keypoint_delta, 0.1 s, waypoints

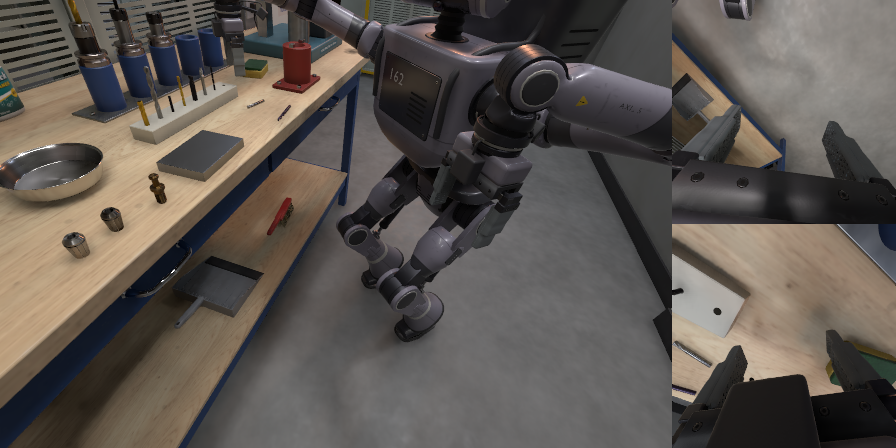R -271 299 1012, 0 100 0, -43 0 90, 94. L 214 316 392, -7 100 0, 41 3 -91, 94. Camera 1260, 4 66 75, 100 -6 0

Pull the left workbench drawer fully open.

R500500500 L473542439414490487444479497
